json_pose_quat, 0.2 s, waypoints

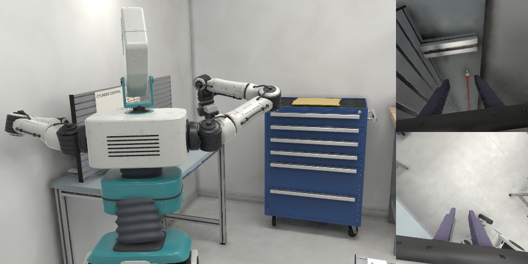R 392 -259 208, 6 -17 -98, -94 -34 0, 34. L 634 410 68, 54 -19 -82, 33 94 -1, 64. Base. Camera -1241 -260 621, 97 4 -22, 4 -100 -4
{"right": {"position": [0.392, -0.259, 0.208], "rotation": [0.052, 0.816, -0.571, 0.071], "gripper": 0.034}, "left": {"position": [0.634, 0.410, 0.068], "rotation": [0.295, 0.159, 0.941, -0.053], "gripper": 0.064}, "base": [0.000, 0.000, 0.000]}

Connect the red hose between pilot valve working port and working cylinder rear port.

{"left": {"position": [0.659, 0.402, 0.056], "rotation": [0.297, 0.158, 0.940, -0.051]}}
